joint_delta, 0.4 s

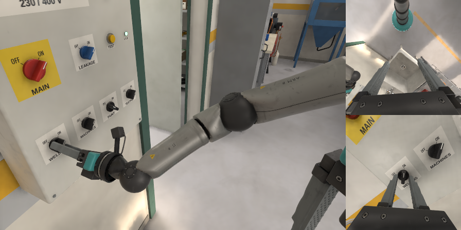R joints 52 38 -70 48 -35 -56 -18, 628 -492 1219, 71 -71 0, -50 -50 -71, 31. L joints 110 19 -89 103 110 -93 85, 339 -17 1364, 0 0 -100, 0 100 0, 80. Torso joints 530. Camera 494 4 1583, -28 -80 -53, -94 33 -1

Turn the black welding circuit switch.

R503494499481495510507500
